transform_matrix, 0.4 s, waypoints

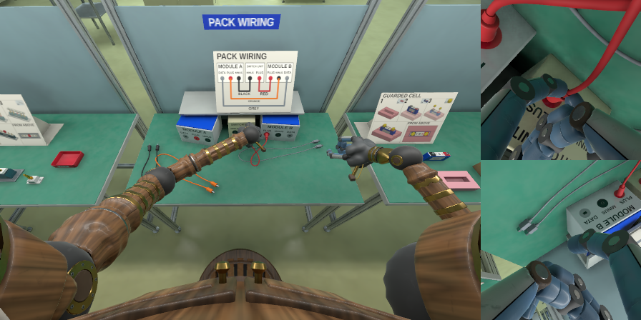R 615 -446 205, 65 31 -69, 63 29 72, 0, tips 0 35 114, 25 0 179, 0 -8 139, -25 0 179. L 829 -49 67, 67 -1 -74, -74 0 -67, 0, tips 0 -35 115, 11 9 177, 0 8 140, -12 9 177. Base. Head 0 56. Camera 103 -3 880, 56 0 -83, 0 -100 0
right matrix: -0.424 0.629 0.651 0.615 0.906 0.293 0.307 -0.446 0.002 0.720 -0.694 0.205; gripper: 0.000; thumb: 0.000 0.035 0.114; index: 0.025 0.000 0.179; middle: 0.000 -0.008 0.139; ring: -0.025 0.000 0.179
left matrix: -0.010 -0.745 0.667 0.829 -1.000 0.004 -0.010 -0.049 0.005 -0.667 -0.745 0.067; gripper: 0.000; thumb: 0.000 -0.035 0.115; index: 0.011 0.009 0.177; middle: 0.000 0.008 0.140; ring: -0.012 0.009 0.177
base: 0.000 0.000 0.000
head: 0.001 0.978

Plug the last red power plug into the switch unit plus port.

right matrix: -0.424 0.630 0.650 0.616 0.906 0.293 0.307 -0.446 0.003 0.719 -0.695 0.204; thumb: 0.000 0.034 0.121; index: 0.025 0.000 0.178; middle: 0.000 -0.016 0.127
left matrix: -0.008 -0.737 0.675 0.823 -1.000 0.002 -0.009 -0.049 0.005 -0.675 -0.737 0.061; thumb: 0.000 -0.035 0.122; index: -0.002 0.000 0.170; middle: 0.000 0.015 0.127; ring: 0.001 0.000 0.171
base: 0.001 0.000 0.000
